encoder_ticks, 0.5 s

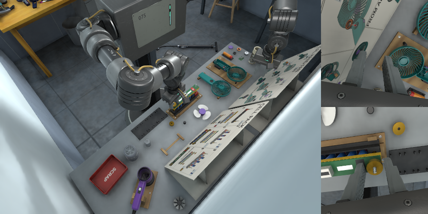R joints 100 9 -112 127 -68 -4 14, 368 -87 93, -1 0 -100, 21 -98 0, 31. L joints 113 42 -127 105 -65 11 83, 513 339 141, 0 0 -100, -92 -39 0, 28. Torso joints 730. Base. Camera 783 -410 924, -45 27 -85, 59 80 -6
3183,2146,776,3494,1274,2005,2204,31,3332,2520,606,3245,1307,2173,2997,28,730,0,0,2048

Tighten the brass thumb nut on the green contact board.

3194,2136,756,3493,1292,2001,1478,31,3330,2520,606,3244,1308,2170,2997,28,732,0,0,2048
